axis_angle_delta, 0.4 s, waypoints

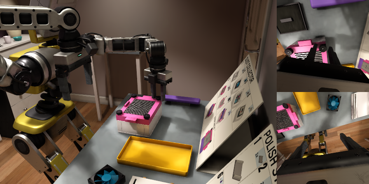R 282 -192 1064, 0 0 -100, 0 -100 0, 110. L 437 129 900, 1 0 -100, 94 -33 1, 37. Base. Camera 710 -734 1351, -35 83 -43, 93 36 -6

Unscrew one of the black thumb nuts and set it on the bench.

left position: 0.0 0.0 0.0; rotation: 0.00 0.00 -1.00 28.4
base: 0.0 0.0 0.0
